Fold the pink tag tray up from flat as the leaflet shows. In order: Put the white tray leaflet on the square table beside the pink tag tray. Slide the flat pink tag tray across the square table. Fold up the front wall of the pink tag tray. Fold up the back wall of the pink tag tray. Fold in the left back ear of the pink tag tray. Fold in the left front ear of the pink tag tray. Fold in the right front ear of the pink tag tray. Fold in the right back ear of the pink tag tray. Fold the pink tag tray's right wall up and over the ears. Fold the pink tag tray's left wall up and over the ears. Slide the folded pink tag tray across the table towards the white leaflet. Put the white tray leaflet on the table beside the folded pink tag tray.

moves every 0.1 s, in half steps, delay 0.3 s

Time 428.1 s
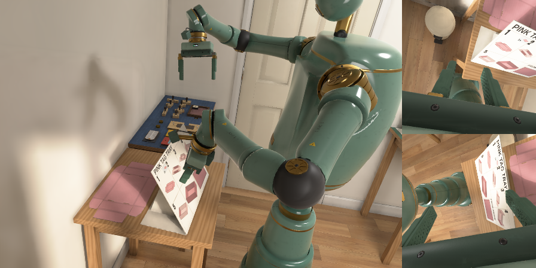C527 R505583525508592461404517522110e550557593 L500631443469592524515480597040e553578367

R500550500e500538506 L502550499e500548500
R500552500e499542504 L502554499e500550500
R503550501e499544504 L500552500e500550500
R501542502e499540504 L500540500e498544501
R500540500e497536503 L503538501e497542499
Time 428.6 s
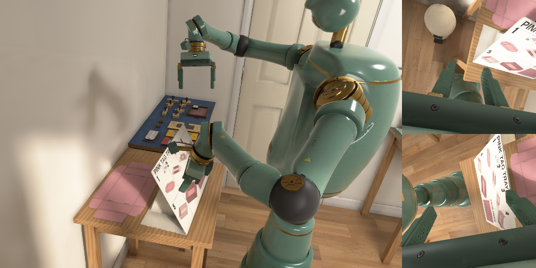C527 R505594525508592461404517522110e550566595 L500642443470592524515480597040e553589367

R502540499e497538503 L502542499e497544499
R502544499e497542503 L500544500e497546499
R500544500e497542503 L500544500e497544499
R500544500e495542504 L500544500e497544499
R500544500e495542504 L502546499e497546499
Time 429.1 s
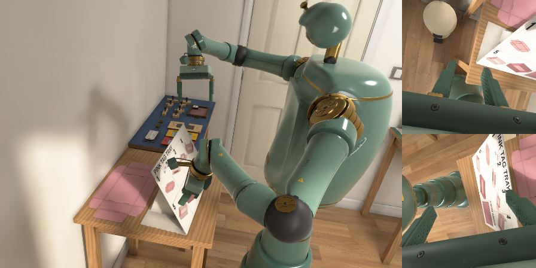C527 R505606525508592461404517522110e550577596 L500654443469592524515480597040e553601367

R500546500e495544504 L502544499e497546499
R502542499e495542504 L500540500e496544499
R502542499e496542506 L500544500e496544499
R501542502e496542506 L500546500e496546499
R501542502e493540505 L503542501e496546499
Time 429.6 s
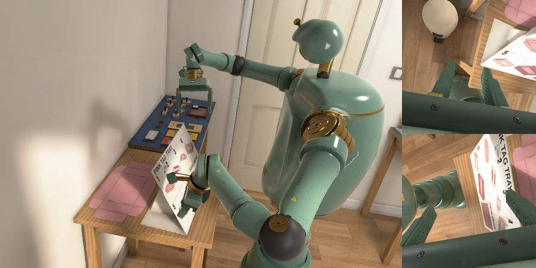C527 R505618525508592461404517522110e549588597 L500666443469592524515480597040e552613366

R500544500e493542505 L500544500e496546499
R502544499e493542505 L500544500e496544499
R502540499e493540505 L500540500e495542498
R502540499e494540506 L502540499e495544498
R502540499e492540507 L502540499e495544498
